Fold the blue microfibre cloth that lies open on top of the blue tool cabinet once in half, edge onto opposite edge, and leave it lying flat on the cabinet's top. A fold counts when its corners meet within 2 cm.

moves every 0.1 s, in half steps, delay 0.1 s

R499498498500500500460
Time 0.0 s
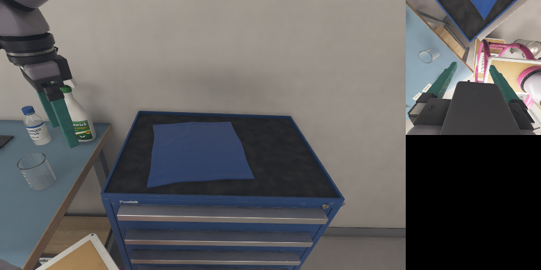C536 R433567338500600500571500430080e470460260

R514502503500498500460
R538508510500494500460
R566516519500492500460
R590522525500488500483
R605526530500486500500
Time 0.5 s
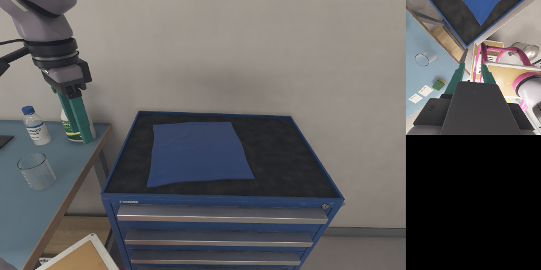C536 R445570342500600500575500434030e471460261

R607528531500484500500
R606528530502484499500
R606528530501484497500
R606528530501482497500
R605530532500482500500
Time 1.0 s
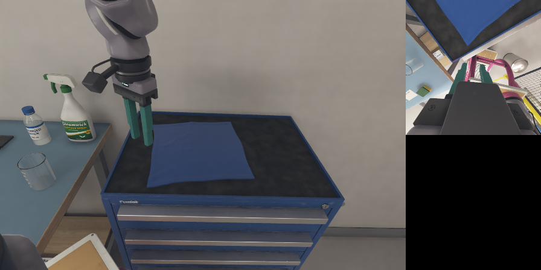C536 R473578350500600500584500446030e474461269

R605532530500482500500
R605534530499482498500
R605534530501480497500
R605536530502478499500
R604540528502476499500
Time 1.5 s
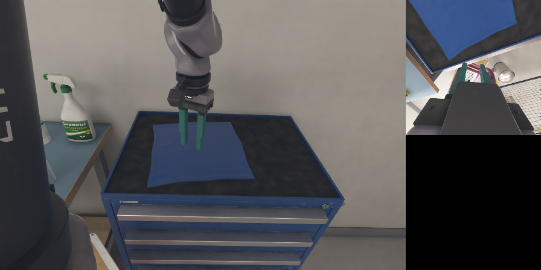C536 R501587358500600500592500462030e479465283

R602542529500476500500
R600544530499474498500e539532567
R598548529502472499500e545536565
R592552526502468499500
R590558525502464499500
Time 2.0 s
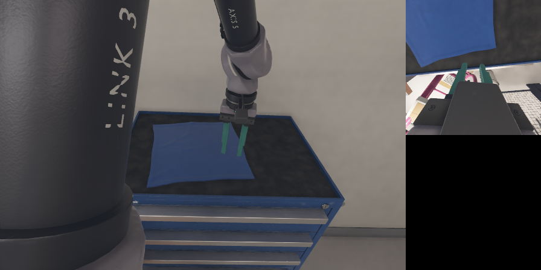C536 R527600365499600500599501485030e491474300

R573560520501462497500
R554558514501464497500
R533550509502472499500
R517542505500482500500
R507526502500490500500
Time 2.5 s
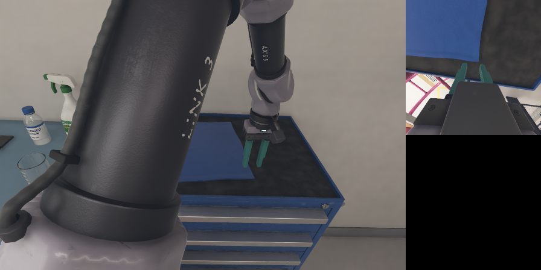C536 R540614369500600500599500513030e503483310

R498510501
R497500499
hold
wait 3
R497494499
hold
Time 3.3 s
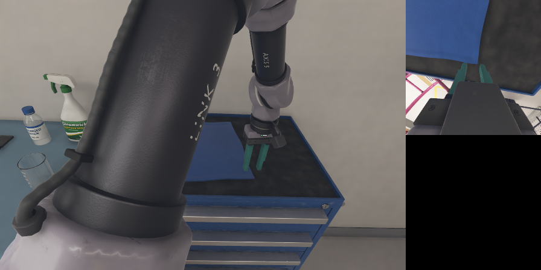C536 R540616369500600500599500514030e504484310

hold
hold
R497500499
R497504499
R498506501
R498508501
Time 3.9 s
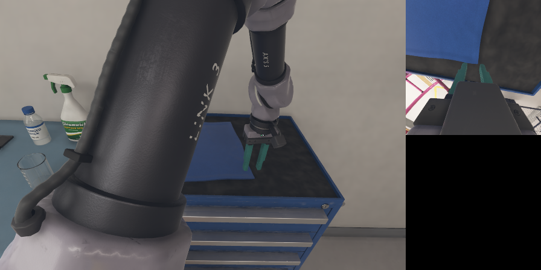C536 R540616369500600500599500514030e504484311

R499510503
R498510501
R498510501
R498510501
R499510503
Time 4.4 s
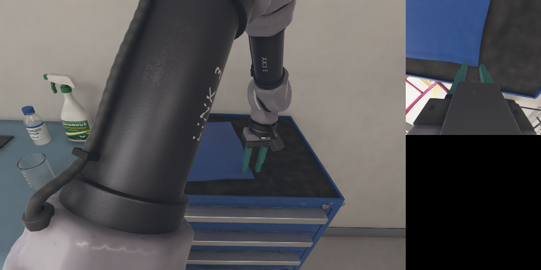C536 R540619370500600500599500514030e505486313

R499508503
R498508501
R498508501
R497510499
R499510498
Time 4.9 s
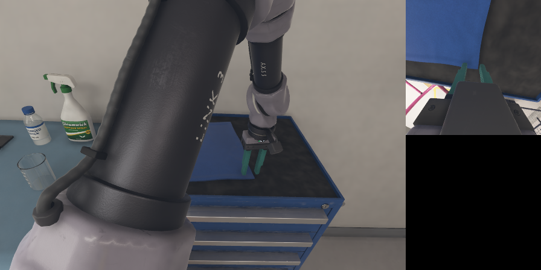C536 R540622371500600500599500514030e505487314

R499510498
R499510498
R497510499
R497510499
R499498498
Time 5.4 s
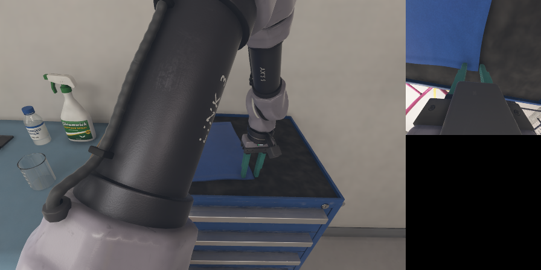C536 R540625371500600500599500514030e506489316

hold
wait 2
R497498499
hold
R497498499499500498490
R497500499
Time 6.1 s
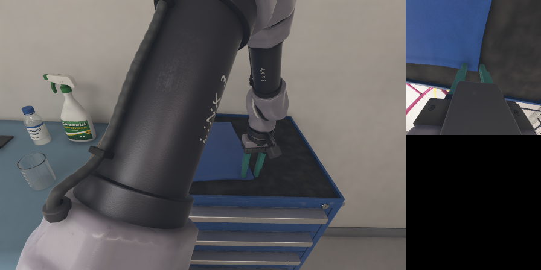C536 R540625370500600500599501514030e506488315

R496502499502500499490
R493502498502500499490
R493502498500500500490
R493502498500500500491
R495502498500500500495
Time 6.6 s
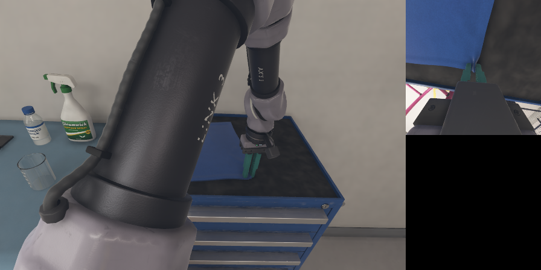C536 R539625370500600500599500514009e506488315

R493502498500500500495
hold
R493502498
hold
hold
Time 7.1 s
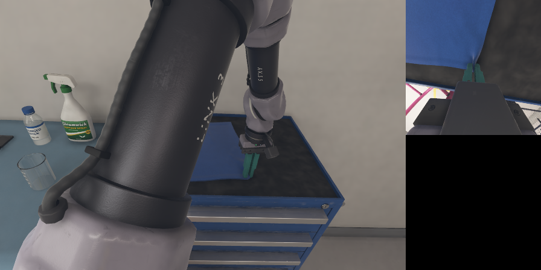C536 R538625370500600500599500514005e505488315

hold
R488480496
R474456492
R458434490500500500490
R445426488
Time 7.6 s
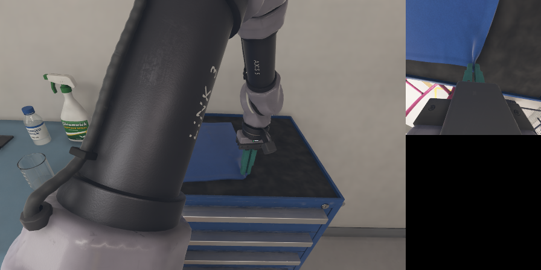C536 R533617369500600500599500514005e501483311

R431428487
R421436488
R416444490
R410450492
R409456497
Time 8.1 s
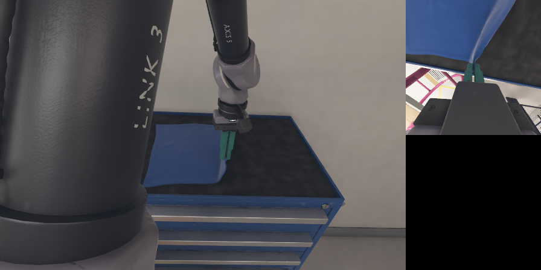C536 R511601367500600500599500514004e489473299

R406460500
R406462504
R407466506
R421472510
R439478507
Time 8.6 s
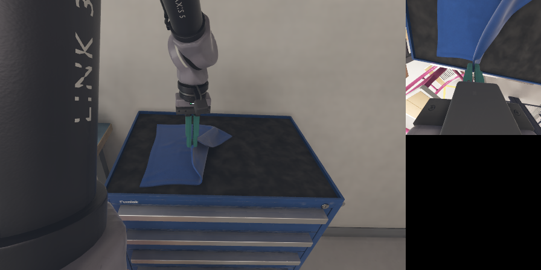C536 R491593368500600500599500515004e479469293

R465486504500500500500
hold
R498498501
hold
hold
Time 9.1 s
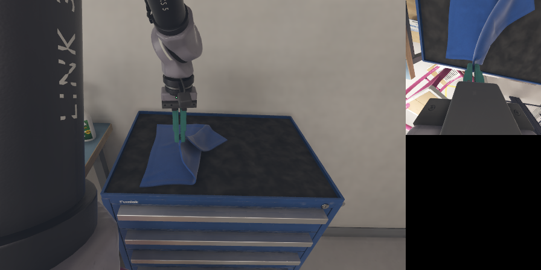C536 R487592369500600500599500515004e478469293

hold
hold
R501500497
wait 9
R481508488
R460522478500502500500
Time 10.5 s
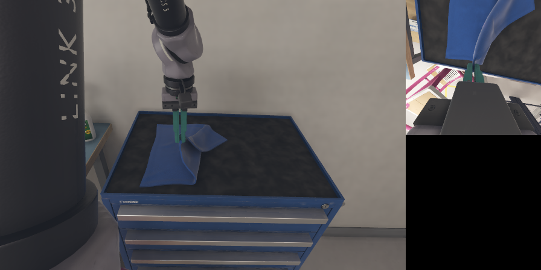C536 R486593368500600500599500514004e478469292

R442538468500504500500
R436550464500506500500
R435562466500506500500
R439568471500506500500
R448572479500508500500e467520538
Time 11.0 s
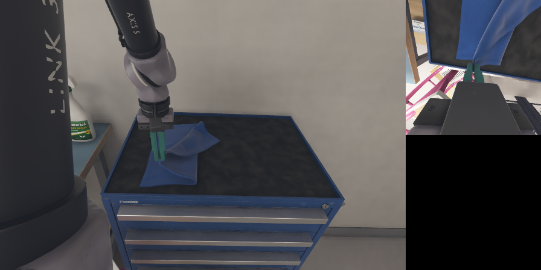C536 R469608360500600500600500509004e472470296

R458568483
R469558490500506500500
R478542493500506500526
R484522497
R489506498
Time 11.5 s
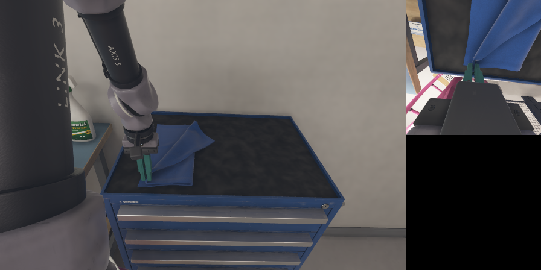C536 R463620359500600499600500505004e466476305

hold
hold
hold
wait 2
R510482509502508499500
R521464524502516499500
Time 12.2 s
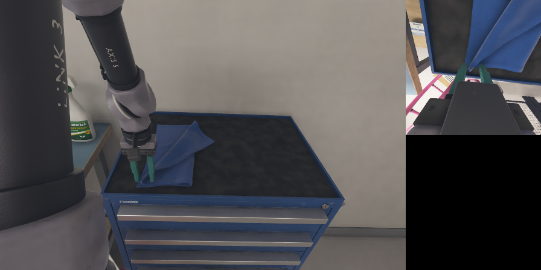C536 R463619359500600500600500503030e466475304

R543458548500520500500
R560464566498520501500
R571472579500518500500
R574480582500518500500
R574486582500516500500
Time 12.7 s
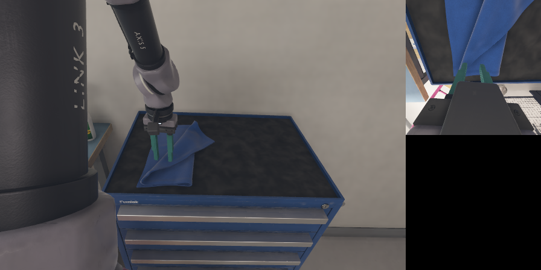C536 R478611376500600500599500486030e472478308

R574492582500516500500
R574496582502514499500
R575500584502514499500
R574504582502516499500
R573510580502518499500
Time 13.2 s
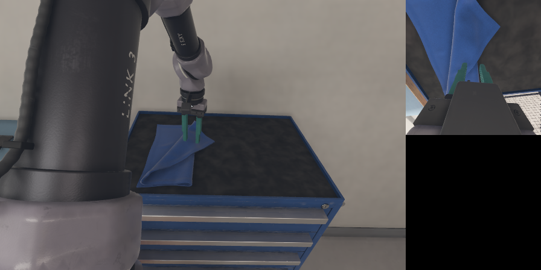C536 R498610398500600500596500473030e480488322

R570518575502518499500
R561524567500518500500e522562554
R543530548500516500500
R525532529502512499500
R511520513
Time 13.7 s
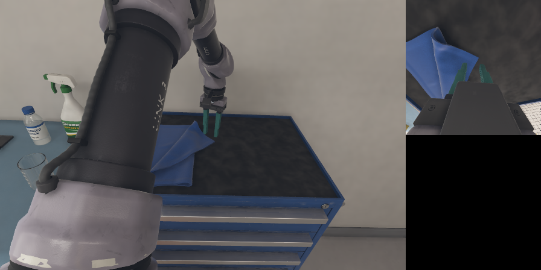C536 R511617413500600499591500459030e486503334

R503506503
hold
hold
hold
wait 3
R498512494500502500500
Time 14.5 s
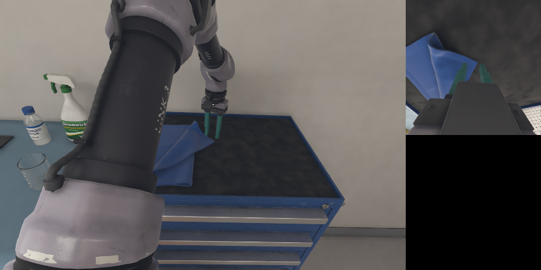C536 R512619413500600500591500458030e486503335

R497528492
R496534495
R497526499500500500491
R497514499
R496504499500500500490
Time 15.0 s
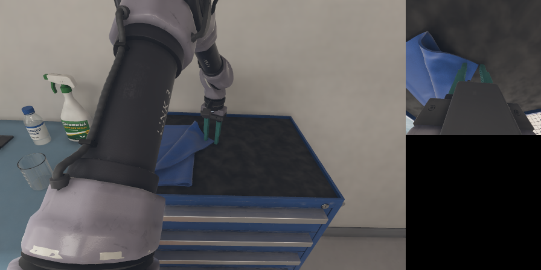C536 R511625413500600500591500458030e486506336

hold
R496502499500500500490
R494502500500500500490
R494502500499500498495
R494502500499500498495
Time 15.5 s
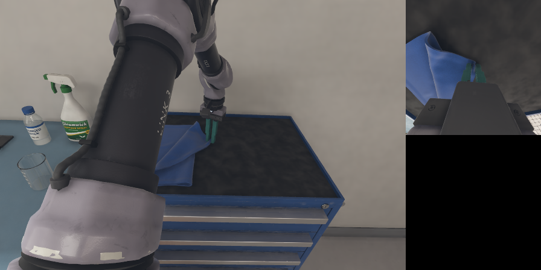C536 R510625413500600500591500458004e486506337

R494502500500500500500
R494500500
R492494501
R490474502506500498490
R486448503512500498500
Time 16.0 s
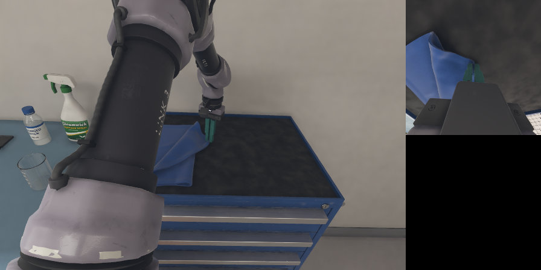C536 R509622414501600502590500457004e485505336

R473422508516500496500
R459410515518500496500
R438414522519500495500
R427426527521500494500
R414444533521500494500
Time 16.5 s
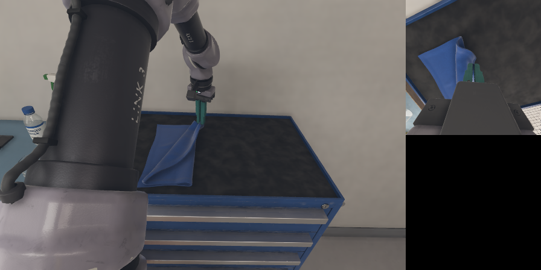C536 R497604419504598517591504458004e476492326

R407460536520500497500
R401484538520500497500
R403502537522500496500
R409526535522500496500
R422538530519500495500
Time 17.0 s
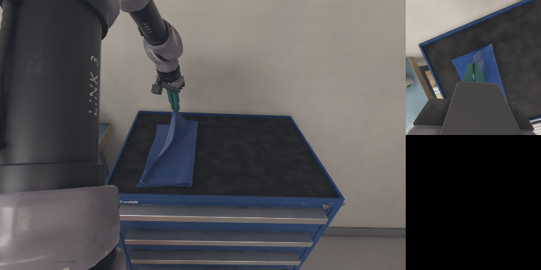C536 R473601429508594535591508459004e462491324

R442544521512500498500
R461538514506500500500
R481522507
hold
hold
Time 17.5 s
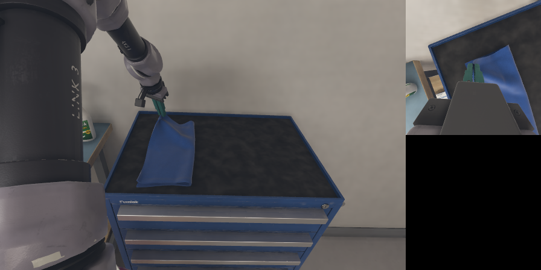C536 R464609432509591540591509459004e455496327

hold
hold
R501498497
hold
R501498497
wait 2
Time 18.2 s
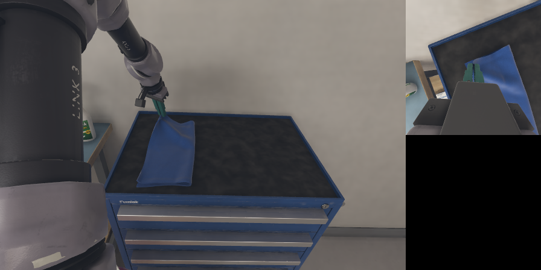C536 R464609432509591540591509459004e455496327

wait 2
R492538501
R482572504500500500526
R482564504
R488520502
hold
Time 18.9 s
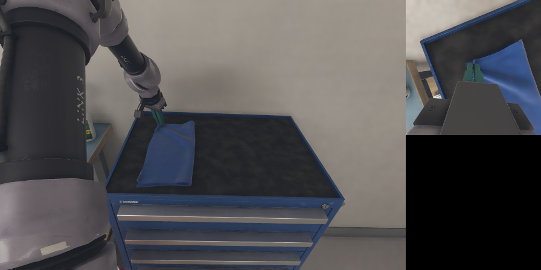C536 R462620433509592539591509459004e453502331

hold
hold
hold
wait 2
R498474490
R498452482498500501540
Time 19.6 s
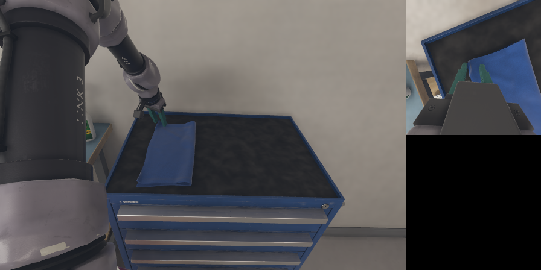C536 R462619433509591539591509459030e453501330

R496436461490498502540
R502440442480498503540
R506440423472498506540e518456462
R509444412469500507523e521458463
R508446404469500507500
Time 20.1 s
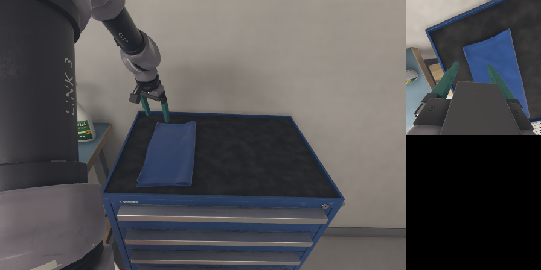C536 R462604418505597523591505459072e457490321

R511450402470498506500
R512456404474498505500
R511462413478498504500
R506470428482500502500
R506478445486500503500
